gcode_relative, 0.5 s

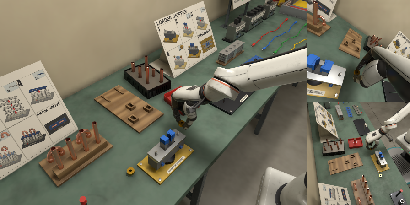R 514 -109 70, 0 -1 -100, 89 -46 1, 8, tips 22 45 176, 22 87 178, 9 62 100, -14 57 88, -30 56 80. Base. Camera 314 508 724, 35 -67 -66, -88 -47 1

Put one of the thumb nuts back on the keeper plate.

G91 G1 X-15.9 Y60.4 Z65.9 A0.3 B0.0 C0.3 S0.0
M100 (index) 0.5 -1.1 0.2
M100 (middle) 0.2 0.1 -5.3
M100 (ring) -0.2 1.3 -5.2
M100 (little) -1.0 1.5 -4.1
